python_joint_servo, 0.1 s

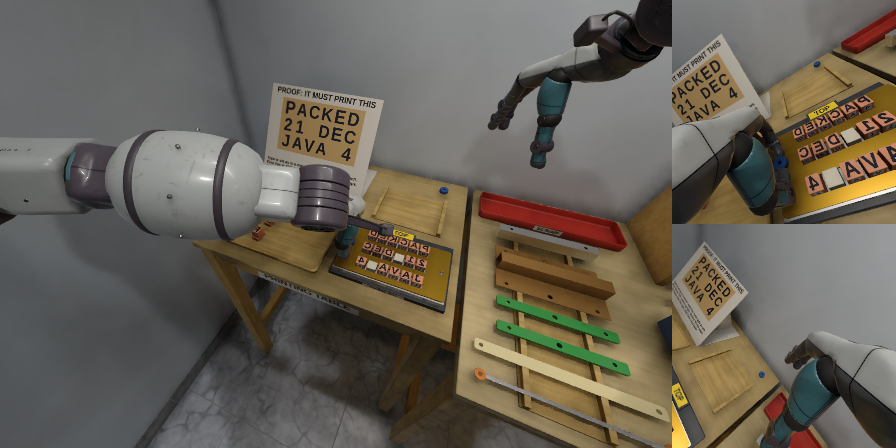R joints 87 64 -28 119 -116 94 -142, 685 -369 254, 0 0 -100, 100 0 0, 119, tips 21 -14 152, 30 130 154, 6 130 154. L joints 120 33 -100 124 45 -74 83, 630 -52 29, 0 0 -100, -95 30 0, 9, tips 24 -36 133, 26 -77 135, 8 -55 88. Torso joints 343. Base. Head -3 46. Camera 243 -4 494, 70 -3 -72, -5 -100 0
right.servo_j([1.517, 1.123, -0.481, 2.077, -2.018, 1.647, -2.481])
right.gripper.move(0.119)
right.move_thumb(0.021, -0.014, 0.152)
right.move_index(0.030, 0.130, 0.154)
right.move_middle(0.006, 0.130, 0.154)
left.servo_j([2.102, 0.572, -1.748, 2.168, 0.777, -1.295, 1.445])
left.gripper.move(0.009)
left.move_thumb(0.024, -0.036, 0.133)
left.move_index(0.026, -0.077, 0.135)
left.move_middle(0.008, -0.055, 0.088)
torso.move(0.343)
base.move(0.000, 0.000, 0.000)
head.move(-0.050, 0.800)

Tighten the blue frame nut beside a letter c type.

right.move_thumb(0.021, -0.013, 0.152)
right.move_middle(0.006, 0.130, 0.155)
left.gripper.move(0.000)
left.move_thumb(0.023, -0.041, 0.132)
left.move_index(0.027, -0.072, 0.134)
